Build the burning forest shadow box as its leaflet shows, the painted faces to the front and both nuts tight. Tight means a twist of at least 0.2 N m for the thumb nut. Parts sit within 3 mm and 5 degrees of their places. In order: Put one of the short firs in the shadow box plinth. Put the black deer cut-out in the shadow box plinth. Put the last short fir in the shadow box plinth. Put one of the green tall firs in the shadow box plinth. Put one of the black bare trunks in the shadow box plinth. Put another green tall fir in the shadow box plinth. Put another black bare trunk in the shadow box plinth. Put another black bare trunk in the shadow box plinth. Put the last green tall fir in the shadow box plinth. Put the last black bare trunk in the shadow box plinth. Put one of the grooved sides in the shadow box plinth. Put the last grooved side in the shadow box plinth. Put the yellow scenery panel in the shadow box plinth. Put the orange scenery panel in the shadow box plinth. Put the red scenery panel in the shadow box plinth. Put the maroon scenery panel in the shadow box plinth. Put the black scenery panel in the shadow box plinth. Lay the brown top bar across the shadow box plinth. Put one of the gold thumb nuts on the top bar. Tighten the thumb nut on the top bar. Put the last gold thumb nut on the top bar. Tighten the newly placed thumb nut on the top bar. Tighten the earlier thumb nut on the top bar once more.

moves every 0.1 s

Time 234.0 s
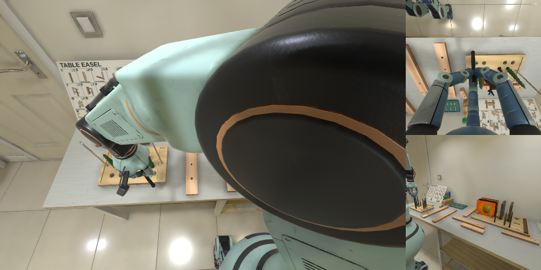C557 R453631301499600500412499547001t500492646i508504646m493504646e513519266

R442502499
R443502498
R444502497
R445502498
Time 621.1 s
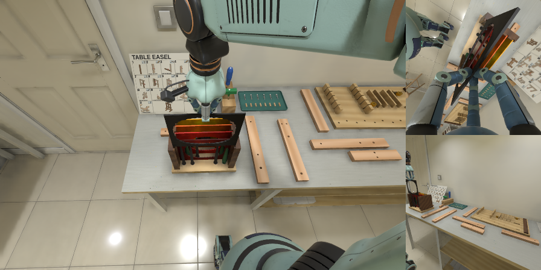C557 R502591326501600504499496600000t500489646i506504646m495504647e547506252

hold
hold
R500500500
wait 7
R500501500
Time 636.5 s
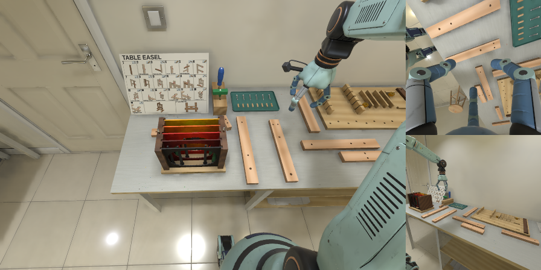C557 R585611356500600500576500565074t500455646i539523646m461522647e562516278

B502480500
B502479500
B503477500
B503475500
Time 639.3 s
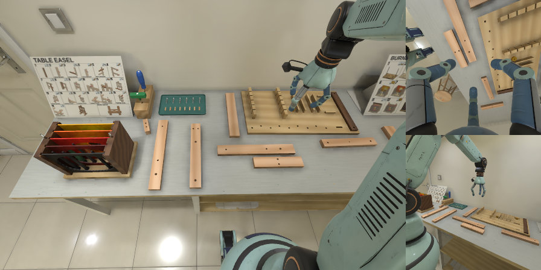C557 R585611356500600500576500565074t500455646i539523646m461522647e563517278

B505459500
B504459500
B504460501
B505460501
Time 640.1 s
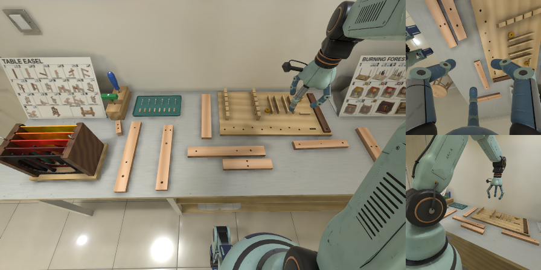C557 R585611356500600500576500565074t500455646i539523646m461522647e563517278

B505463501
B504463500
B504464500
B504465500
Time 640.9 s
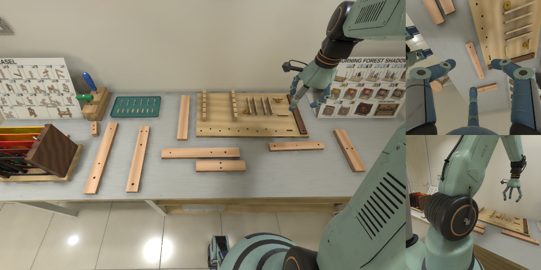C557 R585611356500600500576500565074t500455646i539523646m461522647e561517278

B503471500
B503472500
B503474500
B503475501
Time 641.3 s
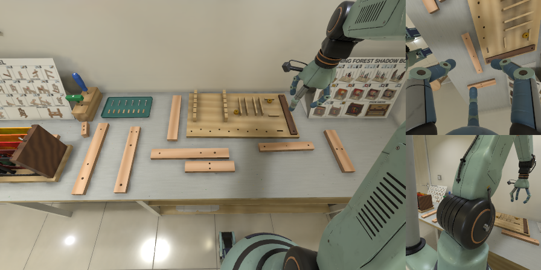C557 R585611356500600500576500565074t500455646i539523646m461522647e562516278

B503476501
B503477500
B502479500
B502481500
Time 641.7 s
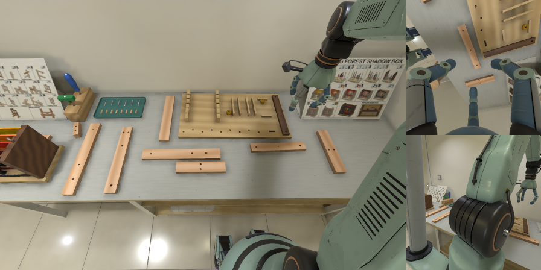C557 R585611356500600500576500565074t500455646i539523646m461522647e562517278

B502482500
B502483500
B502485500
B501487500
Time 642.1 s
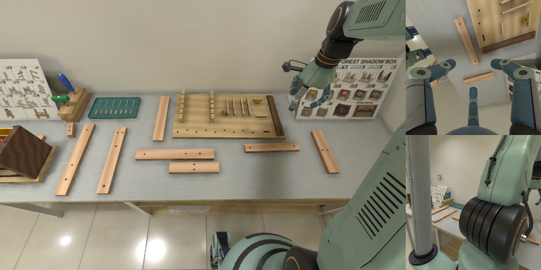C557 R585611356500600500576500565074t500455646i539523646m461522647e562517278

B501488500
B501490501
B501492501
B501494500
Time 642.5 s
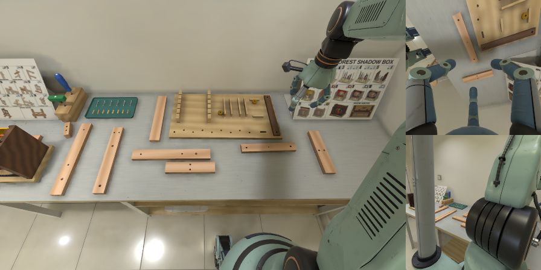C557 R585611356500600500576500565074t500455646i539523646m461522647e562517278

B501495500
hold
B500498500
hold
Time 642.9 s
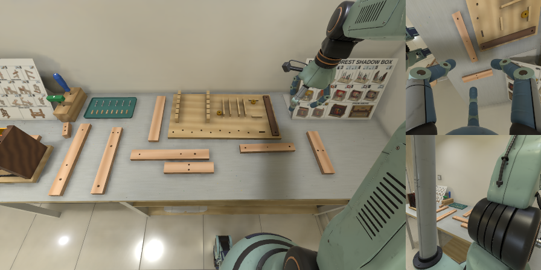C557 R585611356500600500576500565074t500455646i539523646m461522647e563516278

hold
hold
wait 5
R501504504500502500500
R502508508500504500500t500501500i499499500m501499500
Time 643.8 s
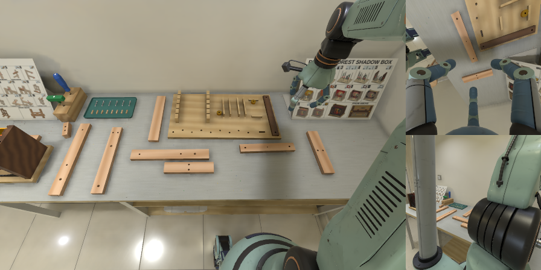C557 R585612357500600500577500564074t500455646i539523646m461522647e563517279

R504515513500506500500m501500500
R504520517500509500500m501499500
R505527521500512500500
R505530525500514500500t500501500i499499500m501499500
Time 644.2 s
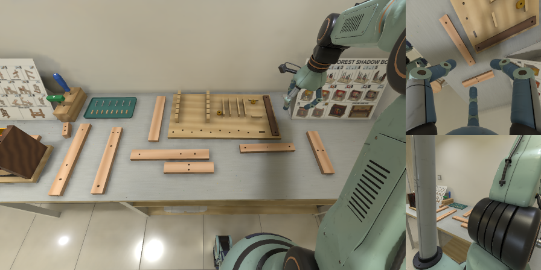C557 R587620363500600499584501554072t500456647i538522647m462522647e566523287

R504532527500515500500i499500500
R504534529501515500500
R504534529501516500500t500504499i494497499m506497499
R505534529501516500500t500501500i499499500m501500500
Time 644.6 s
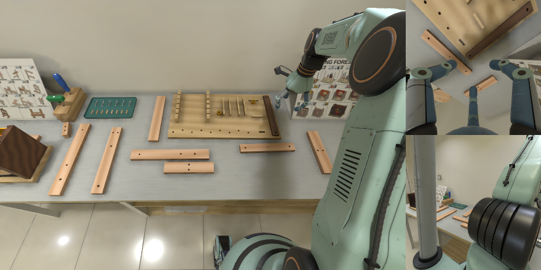C557 R589634375499600499594501533069t500457646i537521646m464521646e569535300

R505533530501516500500t500504499i495497499m505497499
R506533531501516500500t500500501i501501500m499501500
R506534530501516500500
R505534528501515500500i502501501
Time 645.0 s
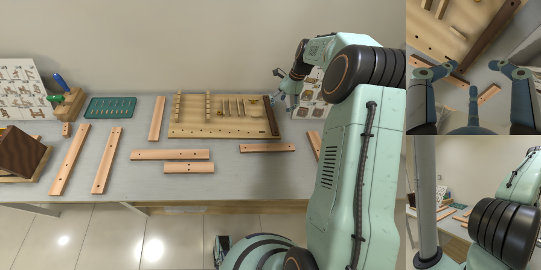C557 R592651390499600499600501506066t500458647i535521646m465520646e572551312

R503535523501510500500
R501537519501506500500
R500532513
R501527508
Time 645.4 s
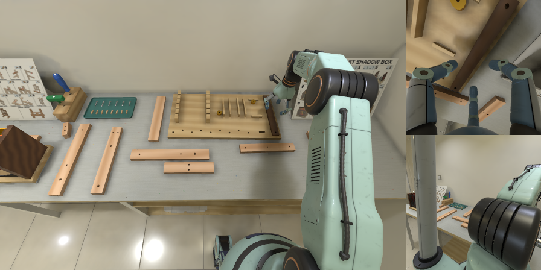C557 R593665397498600499600502498067t500458647i536521647m465521646e573568319

R501520505
R500514503
R500507502
hold
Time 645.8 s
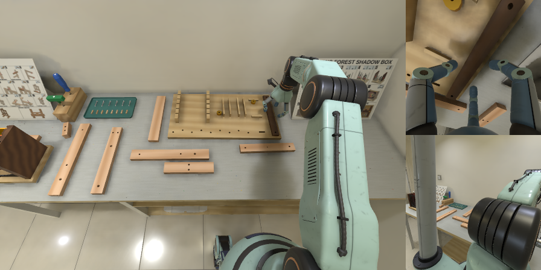C557 R593670398499600500600501498067t500458647i536521647m465521646e574574321

R500500500
hold
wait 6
R501502499
R503504499
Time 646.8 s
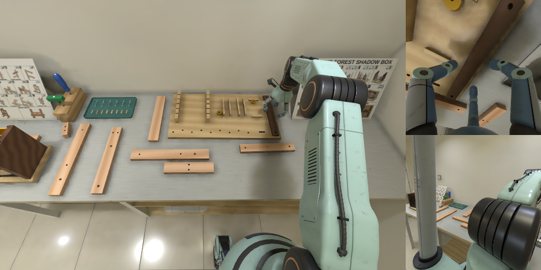C557 R593671398499600500600501499067t500458647i536521647m465521646e574573321

R504506499
R502506500
R501506500
R500506500
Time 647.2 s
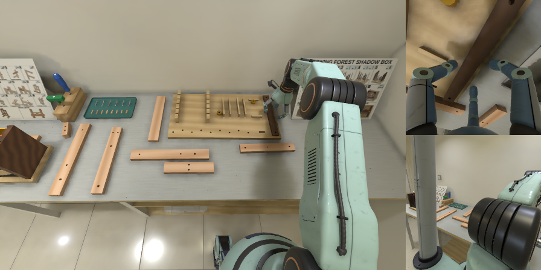C557 R594673398498600500600502499067t500458647i536521647m465521646e575575321

R500506500
R500506500
R500506500
R500505500
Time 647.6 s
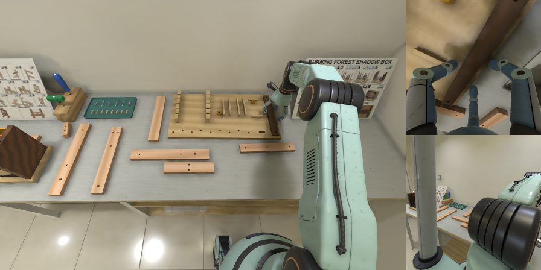C557 R594676398499600500600501499067t500458647i536521647m465521646e575577321

R500504500
hold
R500502500
R500502500
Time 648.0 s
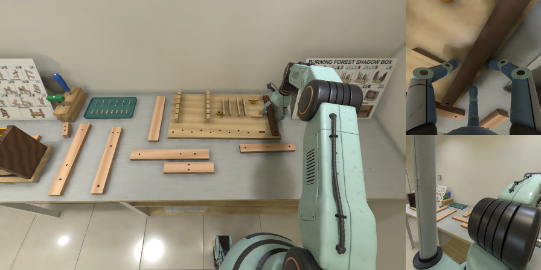C557 R594677398499600500600501499067t500458647i536521647m465521646e575578322

R500503500
R500503500
R500503500
R500500500
Rm499500501
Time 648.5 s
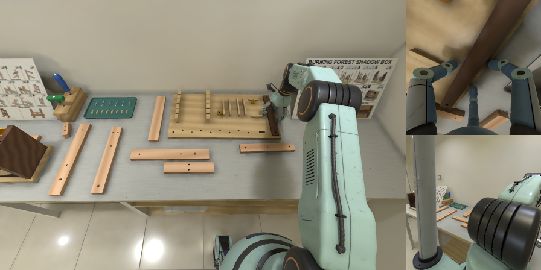C557 R594678398499600500600501499066t500458647i536520647m465521646e575578322

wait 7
Rm499500500
hold
hold
R499501500500500499500
R498501500t500506500i495498500m504497500
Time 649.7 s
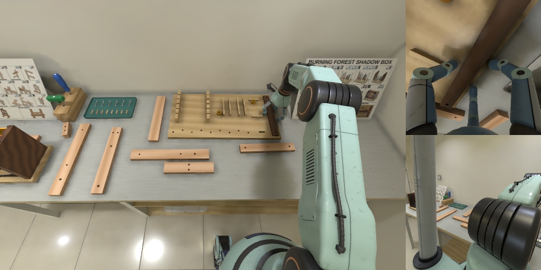C557 R594678398499600500600501499067t500458647i536521647m464521647e574578322

R498501500500500499500
Rt500506500i496497500m505497500
Rt500506500i496497500m505498500
Rt500506500i495497500m505498500
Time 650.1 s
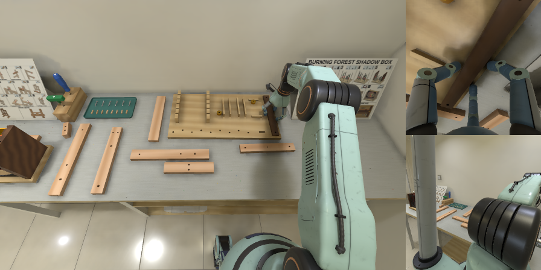C557 R594678398500600500600500499057t500465647i532519647m468518647e574578322

Rt500506500m505498500
Rt500506500i495497500m505497500
Rt500506500i495497500m505497500
Rt500501500i495497500m505497500
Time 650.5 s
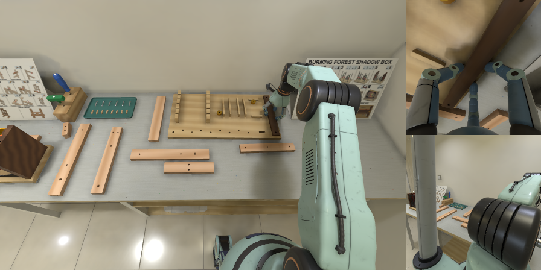C557 R594678398500600500600500499045t500471648i527516647m473516647e574578322

R501501500t500501499i495496500m500499500
Ri495496500
Ri495496499
Ri494496499
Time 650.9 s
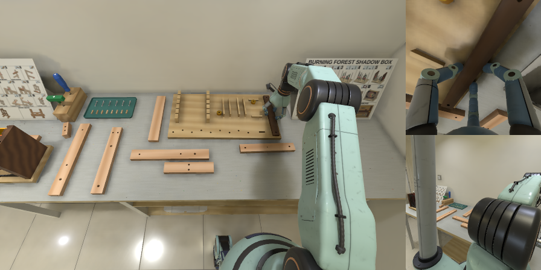C557 R594677398500600500600500499043t500469647i523514647m474515647e574577322

Ri494496499
Rt500504499i497497499m503498499
Rt500508497i494495497m507495497
Rt500511496i491492495m511493495
Rt500512496i490492495
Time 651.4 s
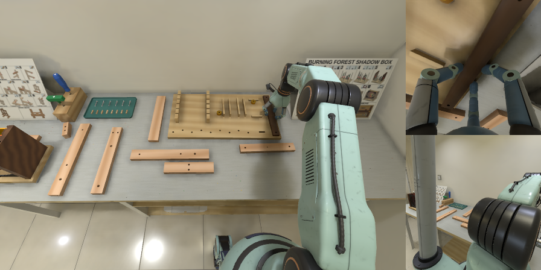C557 R594678398500600500600500499037t500470647i519514646m478514645e574578322

Rt500510497i493491496m506494498
Ri497491498m502494500
Ri499491498m500494500
hold
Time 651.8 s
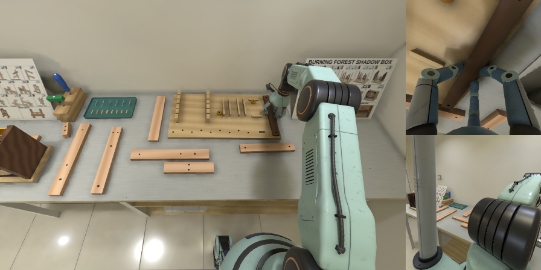C557 R594678398500600500600500499032t500470647i516513645m482513645e574578322

Ri499490498m500493499
R500500500
R500499500
R500497500t500511496i500490498m498493499
R500496500
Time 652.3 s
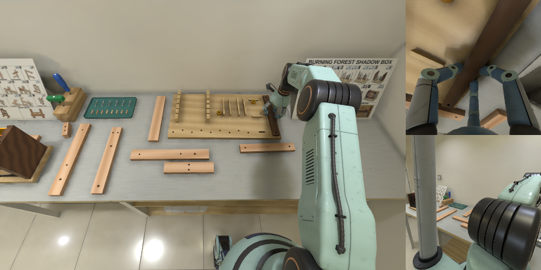C557 R594677398500600500600500499032t500469647i516512645m482512645e574577322

R499496500
R499496500
R500495500
R500495500
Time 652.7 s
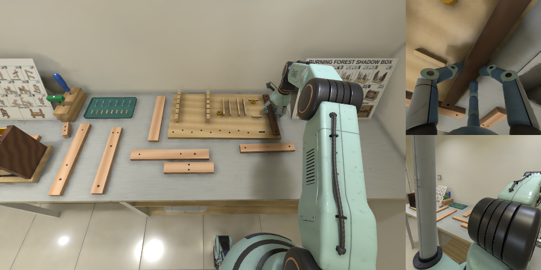C557 R594675398500600500600500499033t500469647i516511645m481512645e574576321

R500495500
R500497500
R500498500
hold
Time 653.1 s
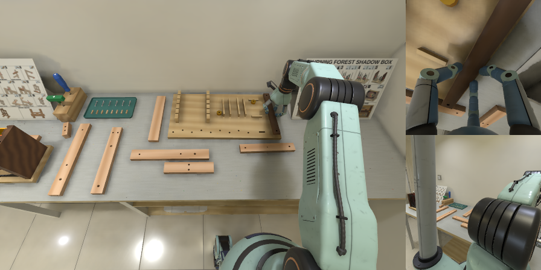C557 R594674398500600500600500499033t500469647i516511645m481512645e574575321

R500499500
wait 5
Rt500513496i501492499m498494500
hold
hold
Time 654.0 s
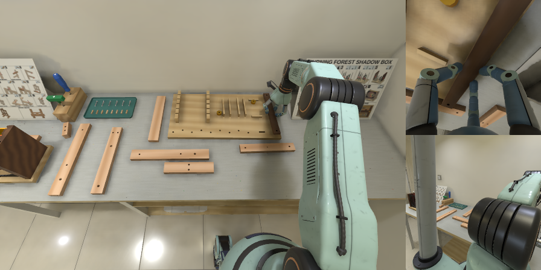C557 R594674398500600500600500499033t500469647i516511645m481512645e574575321

R500497500
R500493499
R500488498
R499484498
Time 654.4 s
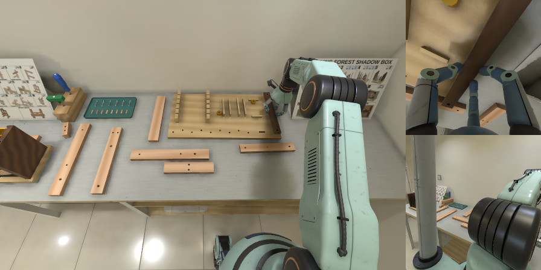C557 R593671397500600500600500499033t500469647i516511645m481512645e574573321

R498480498
R497478497
R495475496500499500500
R492474493499497500500
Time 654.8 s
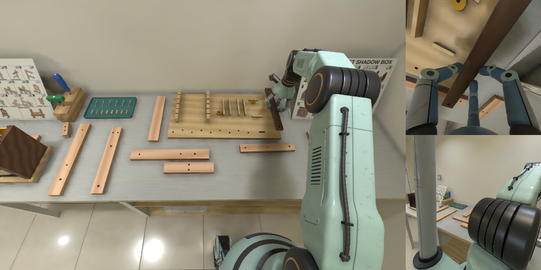C557 R592663396500600500600500499033t500469647i516511645m481512645e572565318

R488478488499494500500
R483481485500491500500
R480481482500489500500
R478480480499489501500
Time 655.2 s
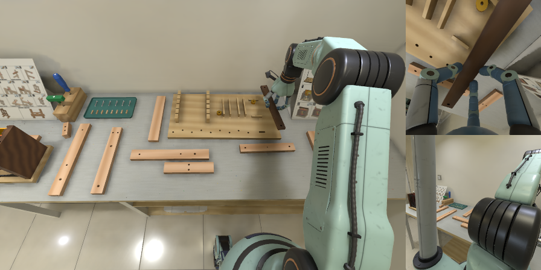C557 R585652390500600500599499512033t500469647i516511645m481512645e568552313

R479481480499490501500
R480483481500490500500
R479483482500490500500
R479483482499490500500
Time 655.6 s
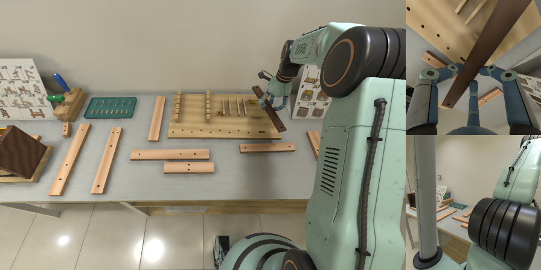C557 R576645382500600501596500527033t500469647i516511645m481512645e563540306

R479484481499489500500
R479487482499489501500
R479488483499489501500
R479489484500489500500
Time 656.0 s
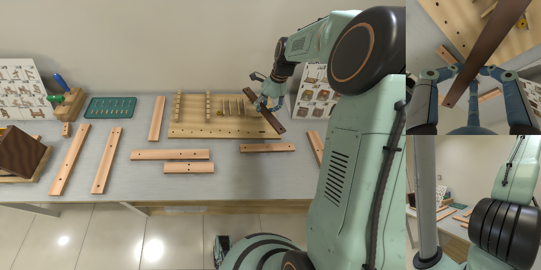C557 R567639374500600500590500543033t500469647i516511645m481512645e559532299

R478489483500488500500
R476490482499488500500
R477491483499488501500
R478492484499488501500
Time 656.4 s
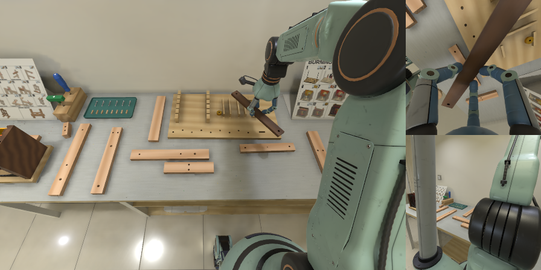C557 R558635367500600500583500557033t500469647i516511645m481512645e554526293

R478493485500488500500
R478493485500487500500
R477492484499487500500
R477492485499488500500
